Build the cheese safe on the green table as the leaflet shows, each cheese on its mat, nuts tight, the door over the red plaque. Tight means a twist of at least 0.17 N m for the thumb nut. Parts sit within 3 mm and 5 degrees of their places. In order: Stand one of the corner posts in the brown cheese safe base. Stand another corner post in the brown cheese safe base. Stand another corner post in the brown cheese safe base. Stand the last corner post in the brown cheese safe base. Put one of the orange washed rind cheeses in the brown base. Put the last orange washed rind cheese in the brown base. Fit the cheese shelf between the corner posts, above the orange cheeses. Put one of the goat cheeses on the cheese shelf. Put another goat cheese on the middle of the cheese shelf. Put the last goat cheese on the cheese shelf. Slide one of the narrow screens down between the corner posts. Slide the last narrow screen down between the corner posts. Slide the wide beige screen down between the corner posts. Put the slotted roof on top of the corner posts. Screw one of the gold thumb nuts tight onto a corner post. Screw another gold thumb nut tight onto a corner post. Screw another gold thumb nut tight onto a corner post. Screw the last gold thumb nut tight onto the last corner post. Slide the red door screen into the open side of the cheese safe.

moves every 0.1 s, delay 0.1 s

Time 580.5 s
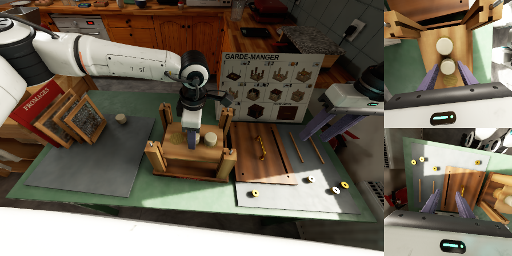C553 R592590309499600500400499507050e633536246 L502609320500600500489500401062e429528310 E506553

L500492499
L500486500
L498481501500500500504
L488482502
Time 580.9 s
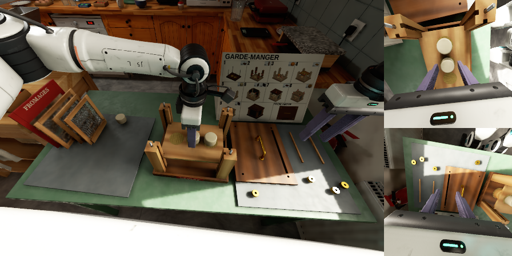C553 R592590309499600500400499507050e633536246 L502603320500600500489500401062e428525310 E506553

L475486503500500500503
L464492505
L458497505500500500504
L456500504
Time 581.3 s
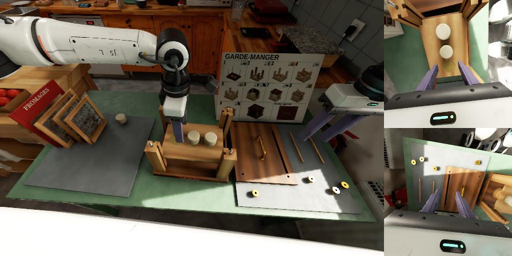C553 R592590309499600500400499507050e633536246 L488599322500600500489500401065e414523306 E506553

L456500504
L456499504
L457499505499500501503e468499481
L458501508e472500481
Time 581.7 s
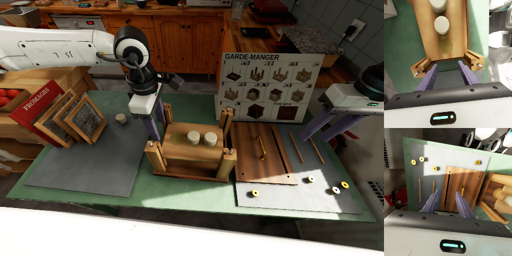C553 R592590309499600500400499507050e633536246 L469599324500600500489500401068e398524298 E506553

L460503511e474503481
L462505518e480505485
L463506524e486505489
L465509527e490505492
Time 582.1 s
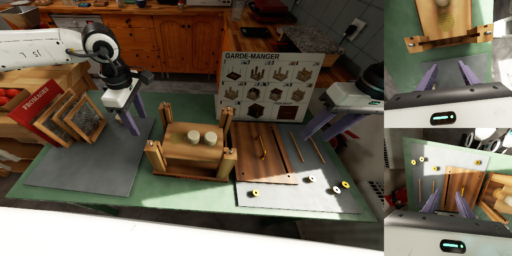C553 R592589309499600500400499507050e633536246 L451600332500600499489499401068e389525291 E506553

L467510527
L469509528
L469508529
L469508529
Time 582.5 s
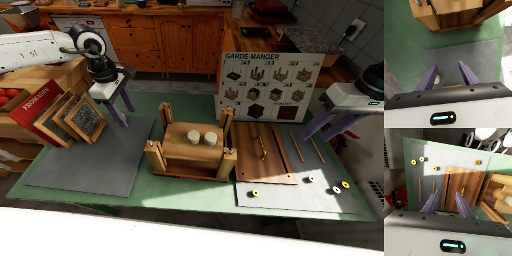C553 R592589309499600500400499507050e633536246 L437605344500600499489499401068e387528290 E506553

L469509529
L469510529
L469512528
L472517525
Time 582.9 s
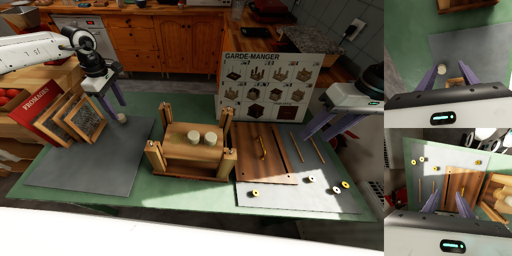C553 R592589309499600500400499507050e633536246 L424609357500600499489499401068e389531292 E506553

L477522520
L484525514
L490527509
L495527505
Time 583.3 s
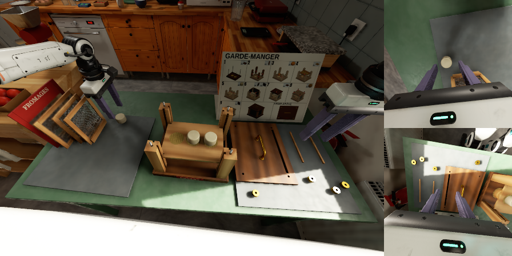C553 R592589309499600500400499507050e633536246 L416620363500600499489499401068e393536295 E506553

L499526502
L501524501
L501522500
L500516500
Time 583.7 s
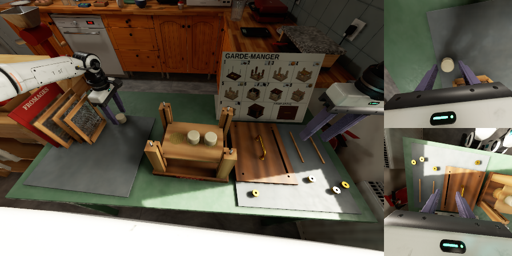C553 R592589309499600500400499507050e633536246 L416631364499600499489499401068e395541296 E506553

L500509500
L500504501
hold
hold
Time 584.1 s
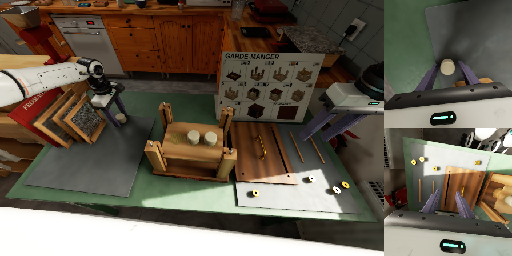C553 R592589309499600500400499507050e633536246 L416633364499600499489499401068e395543296 E506553

L500499500500500500497
L500499500500500500508
hold
hold
hold
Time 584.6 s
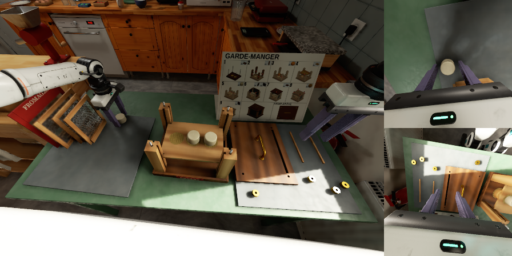C553 R592589309499600500400499507050e633536246 L416633364499600499489499401066e395543296 E506553

L500500500500500500497
hold
hold
L500500500500500500508
L500500500500500500497
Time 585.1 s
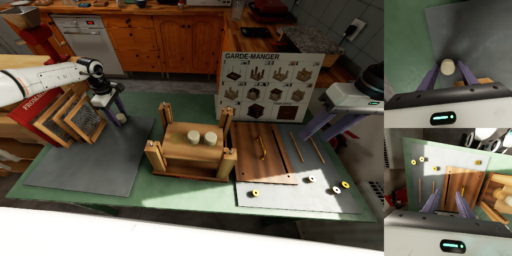C553 R592589309499600500400499507050e633536246 L416633364499600499489499401063e395543296 E506553

hold
hold
L500500500500500500508
L500500500500500500497
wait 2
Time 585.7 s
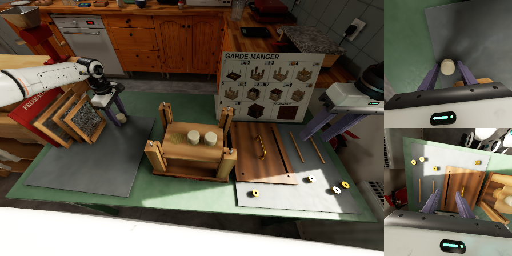C553 R592589309499600500400499507050e633536246 L416633364499600499489499401061e395543296 E506553

L500500500500500500508
L500500500500500500497
hold
hold
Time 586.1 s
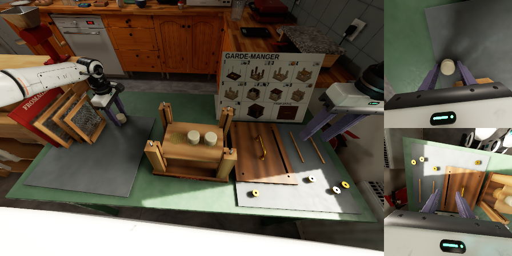C553 R592589309499600500400499507050e633536246 L416633364499600499489499401059e395543296 E506553

hold
hold
L500500500500500500497
hold
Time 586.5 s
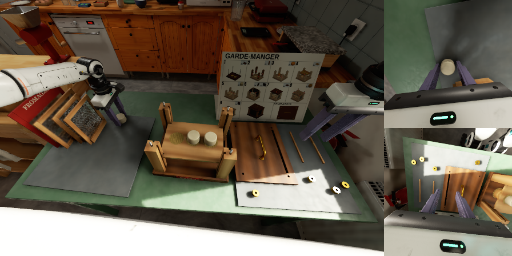C553 R592589309499600500400499507050e633536246 L416633364499600499489499401051e395543296 E506553

L500500500500500500497
hold
L500500500500500500497
hold
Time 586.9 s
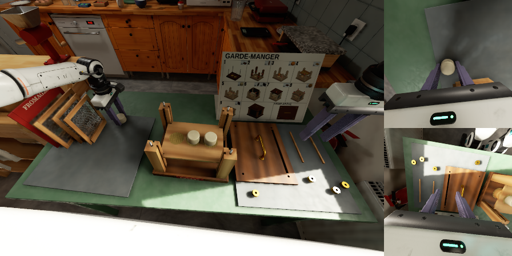C553 R592589309499600500400499507050e633536246 L416633364499600499489499401045e395543296 E506553

L500500500500500500497
hold
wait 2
L500497500
L500493500e498493498
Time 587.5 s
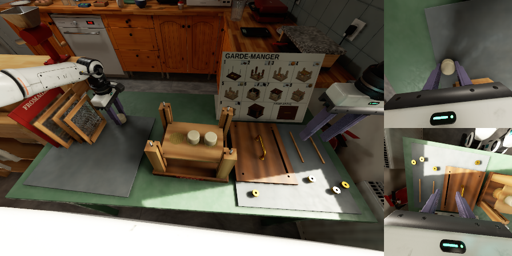C553 R592589309499600500400499507050e633536246 L416633364499600499489499401043e395542296 E506553

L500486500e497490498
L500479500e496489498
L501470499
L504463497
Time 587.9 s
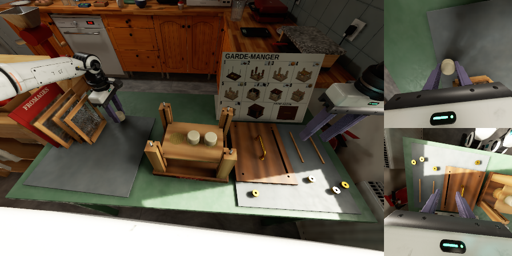C553 R592589309499600500400499507050e633536246 L416625364499600499489499401043e393537295 E506553

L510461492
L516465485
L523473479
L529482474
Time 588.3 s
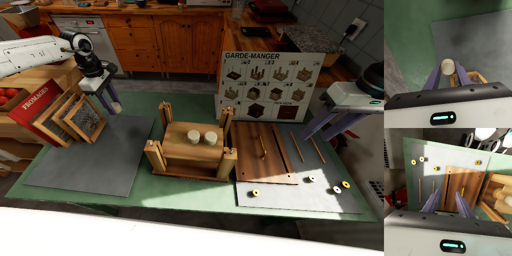C553 R592589309499600500400499507050e633536246 L421609359499600500489500401043e389530292 E506553

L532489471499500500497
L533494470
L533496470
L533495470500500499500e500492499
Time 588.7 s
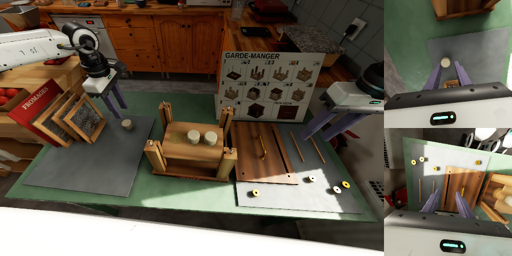C553 R592589309499600500400499507050e633536246 L435605346499600500489500401042e387528290 E506553

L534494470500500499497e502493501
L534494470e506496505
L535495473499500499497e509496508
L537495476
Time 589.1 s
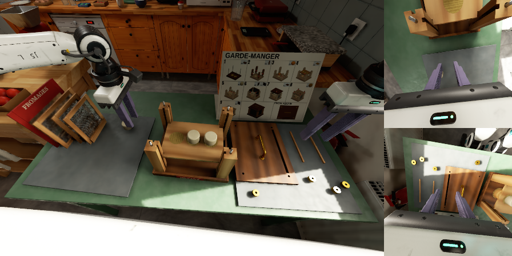C553 R592589309499600500400499507050e633536246 L450602333499600500489500401034e389526291 E506553

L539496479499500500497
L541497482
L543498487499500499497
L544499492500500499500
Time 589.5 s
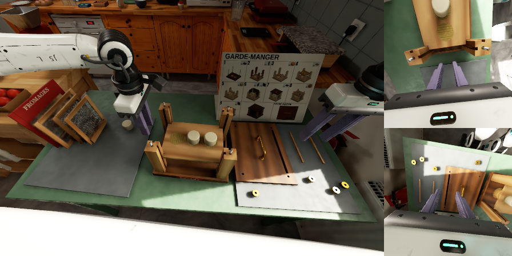C553 R592590309500600500400500507050e633536246 L467601325499600500489500401028e399525299 E506553

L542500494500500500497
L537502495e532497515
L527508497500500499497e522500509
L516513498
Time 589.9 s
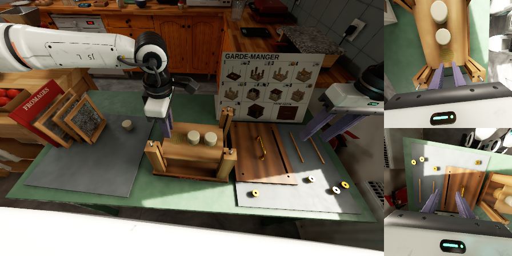C553 R592590309500600500400500507050e633536246 L484602322499600499489499401022e413524305 E506553

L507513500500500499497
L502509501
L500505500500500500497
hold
